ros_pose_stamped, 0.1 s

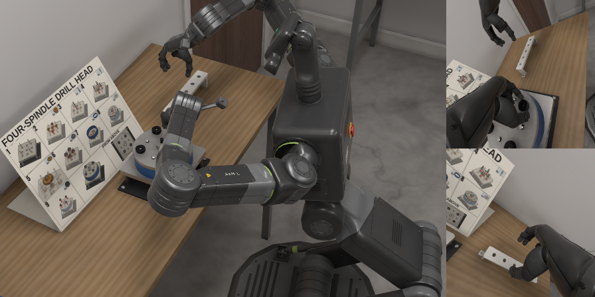R 471 -199 182, 0 1 -100, 97 -25 0, 59, tips 15 10 124, 24 84 125, 6 84 125, -10 40 66, -22 39 60. L 388 32 130, 0 0 -100, -53 85 0, 18, tips 15 -24 125, 17 -69 126, 7 -45 69, -10 -42 63, -22 -40 56. Camera -45 1357 1391, 17 -71 -68, -97 -23 0
right_pose: {position: {x: 0.4714, y: -0.1987, z: 0.1822}, orientation: {x: -0.791, y: -0.611, z: -0.005, w: 0.005}}
right_gripper: {position: 0.0587}
right_thumb: {thumb_x: 0.0146, thumb_y: 0.0100, thumb_z: 0.1242}
right_index: {index_x: 0.0237, index_y: 0.0836, index_z: 0.1250}
right_middle: {middle_x: 0.0061, middle_y: 0.0839, middle_z: 0.1251}
right_ring: {ring_x: -0.0096, ring_y: 0.0402, ring_z: 0.0659}
right_little: {little_x: -0.0217, little_y: 0.0393, little_z: 0.0599}
left_pose: {position: {x: 0.3884, y: 0.0320, z: 0.1303}, orientation: {x: -0.275, y: 0.961, z: -0.002, w: 0.002}}
left_gripper: {position: 0.0179}
left_thumb: {thumb_x: 0.0146, thumb_y: -0.0240, thumb_z: 0.1248}
left_index: {index_x: 0.0168, index_y: -0.0692, index_z: 0.1256}
left_middle: {middle_x: 0.0068, middle_y: -0.0446, middle_z: 0.0694}
left_ring: {ring_x: -0.0102, ring_y: -0.0419, ring_z: 0.0625}
left_little: {little_x: -0.0218, little_y: -0.0405, little_z: 0.0565}

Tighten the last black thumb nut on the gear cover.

right_pose: {position: {x: 0.4714, y: -0.1986, z: 0.1821}, orientation: {x: -0.791, y: -0.611, z: -0.004, w: 0.004}}
right_gripper: {position: 0.0592}
right_thumb: {thumb_x: 0.0148, thumb_y: 0.0094, thumb_z: 0.1241}
right_index: {index_x: 0.0238, index_y: 0.0833, index_z: 0.1250}
right_middle: {middle_x: 0.0061, middle_y: 0.0832, middle_z: 0.1252}
right_little: {little_x: -0.0216, little_y: 0.0393, little_z: 0.0599}
left_pose: {position: {x: 0.3886, y: 0.0320, z: 0.1302}, orientation: {x: -0.275, y: 0.961, z: -0.003, w: 0.002}}
left_gripper: {position: 0.0183}
left_thumb: {thumb_x: 0.0147, thumb_y: -0.0234, thumb_z: 0.1237}
left_index: {index_x: 0.0148, index_y: -0.0702, index_z: 0.1257}
left_middle: {middle_x: 0.0058, middle_y: -0.0437, middle_z: 0.0740}
left_ring: {ring_x: -0.0102, ring_y: -0.0399, ring_z: 0.0666}
left_little: {little_x: -0.0218, little_y: -0.0405, little_z: 0.0585}
